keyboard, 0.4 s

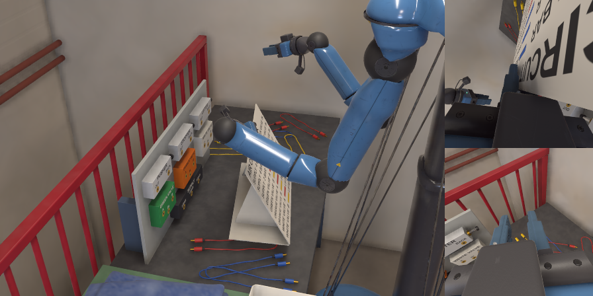R 157 697 1812, -68 34 65, 69 0 72, 28. L 76 841 1411, 40 56 73, -87 49 9, 7. Base. Camera 1157, -2 53 85, 100 3 0

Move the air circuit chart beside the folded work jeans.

L> a22 r28 s94 q14 x6
